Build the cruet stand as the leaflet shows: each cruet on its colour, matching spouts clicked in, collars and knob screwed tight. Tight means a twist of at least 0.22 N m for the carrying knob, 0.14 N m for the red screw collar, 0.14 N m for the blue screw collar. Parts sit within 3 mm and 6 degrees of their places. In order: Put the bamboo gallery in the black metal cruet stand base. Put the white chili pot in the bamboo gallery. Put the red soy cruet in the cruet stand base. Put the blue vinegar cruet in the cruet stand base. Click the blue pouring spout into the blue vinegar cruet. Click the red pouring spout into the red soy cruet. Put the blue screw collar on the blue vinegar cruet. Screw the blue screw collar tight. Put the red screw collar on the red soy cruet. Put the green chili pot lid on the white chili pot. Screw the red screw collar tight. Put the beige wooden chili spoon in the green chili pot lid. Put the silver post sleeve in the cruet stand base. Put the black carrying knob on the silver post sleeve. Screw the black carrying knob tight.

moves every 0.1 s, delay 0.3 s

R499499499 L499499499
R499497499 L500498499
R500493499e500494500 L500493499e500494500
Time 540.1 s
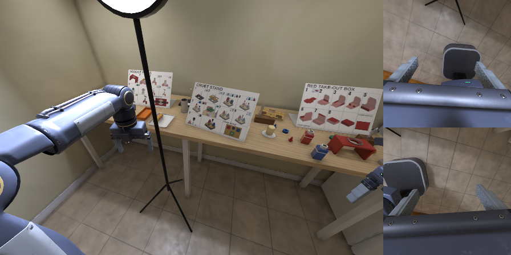C537 R636605302500600500600500502110e579540248 L446603347501600500600499502110e428543271

R500487499e500486500 L500487499e500486500
R499481499e500480500 L499481499e500480500
R499477498e500479500 L499477499e500479500
R500472498e500479500 L499472499e500478500
R500474499e500479500 L500474498e500479500
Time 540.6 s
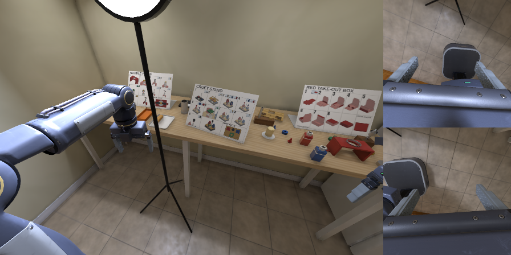C537 R636605302500600500600500502110e579541248 L446603347501600500600499502110e428544271

R499478499e500480500 L500478498e500479500
R499479499e500479500 L499480499e500479500
R500478499e500479500 L499479499e500479500
R500479499e500479500 L499479499e500479500
R499480499e500479500 L499479499e500479500
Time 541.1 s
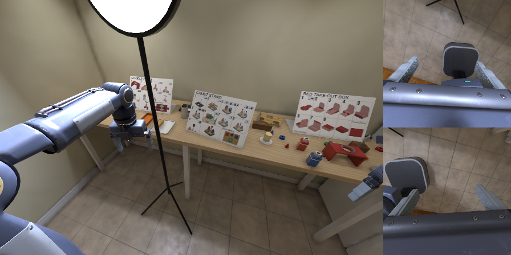C537 R635604302500600500600500502110e579541248 L446601347501600500600499502110e428544271

R499478499e500479500 L500478498e500479500
R500478498e500479500 L500479498e500479500
R500478498e500479500 L499479499e500479500
R499478499e500479500 L499479499e500479500
R499479499e500480500 L500479499e500480500
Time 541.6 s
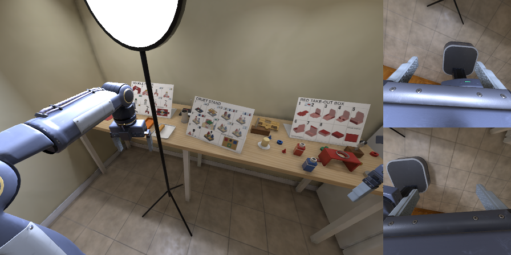C537 R635604302500600500600500502110e579541248 L446601347501600500600499502110e428544271

R500480499e500480500 L500480498e500480500
R500484498e500480500 L499484498e500480500
R499490498e500484500 L499490499e499484500
hold
R499499499
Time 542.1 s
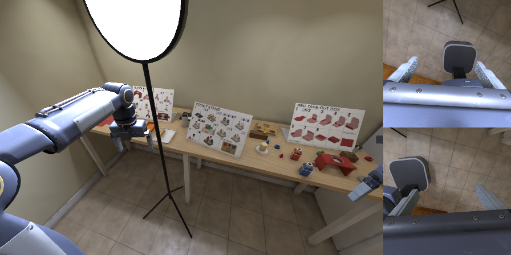C537 R636604302500600500600500502110e579541248 L446602347501600500600499502110e428544271

hold
hold
hold
B500499498
B500496489
L500499498 B499491475
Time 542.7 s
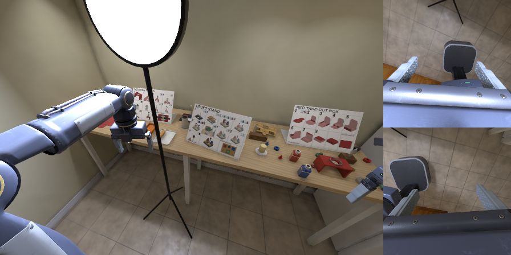C537 R635606302500600500600500502110e579540248 L446603347501600500600499502110e428543271

B498486460
B497481447
B497478438
B497476432
B496475429
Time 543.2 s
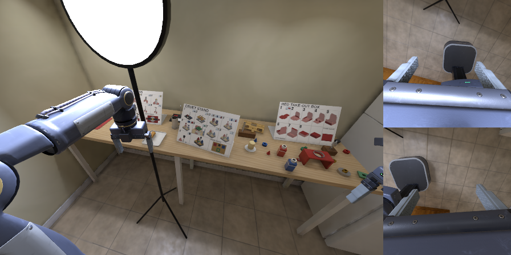C537 R636605301500600500600500502110e579540247 L446603347501600500600499502110e428543271

B496476431
B497478436
B497482446
B498485456
B499490473
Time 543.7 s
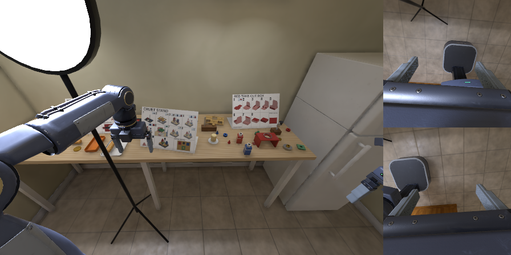C537 R635606301500600500600500502110e577540249 L446603347501600500600499502110e425543269

B500495488
B503499497
B510500500
B519500501
B527499501
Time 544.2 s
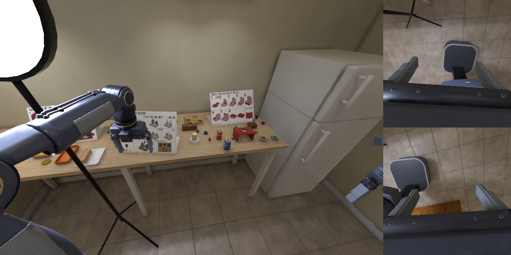C537 R635605302500600500600500502110e578540248 L446603347501600500600499502110e427543271

B535498501
B542497500
B548497500
B553497500
B558497501
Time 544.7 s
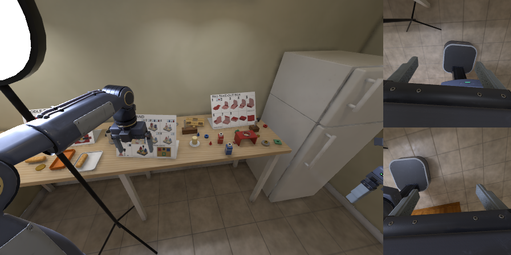C537 R635605302500600500600500502110e579540248 L446603347501600500600499502110e428543272

B564497501
B567497500
B570496500
B569496500
B571496500
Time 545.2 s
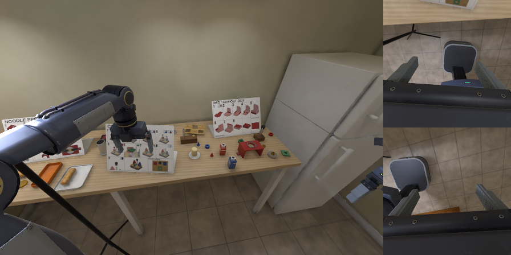C537 R635605302500600500600500502110e579540244 L446603347501600500600499502110e428543268

B571497500
B569497501
B565496500
B562496500
B560497500
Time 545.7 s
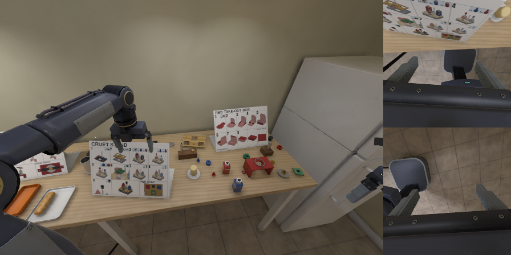C537 R635606301500600500600500502110e579540247 L446604347501600500600499502110e428543270

B554497500
B547498500
B542498501
B535498500
B527498500
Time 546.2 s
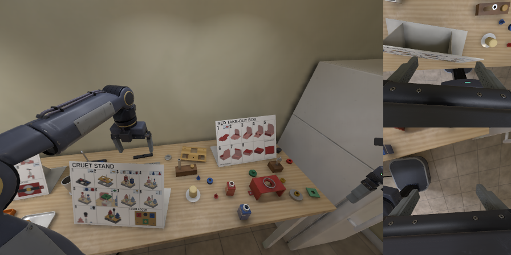C537 R635606301500600500600500502110e579540244 L446604347501600500600499502110e428543267

B519499500
B511500500
hold
hold
hold
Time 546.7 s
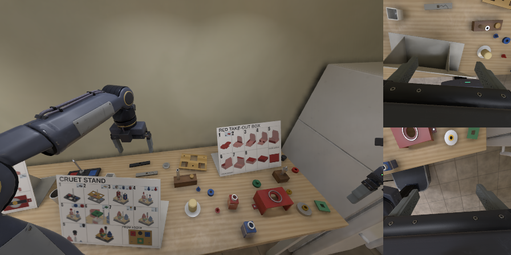C537 R635605301500600500600500502110e578540246 L446603346501600500600499502110e427543269

hold
hold
hold
hold
L508505505499496499473
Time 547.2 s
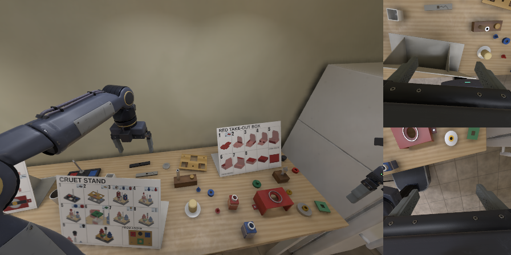C537 R635605302500600500600500502110e579540248 L446603347501600500600499502110e428543271

L517512512498490499500
L527520520497485498500
L534525525496481497500
L536528528496479497500
L537529529496478497500
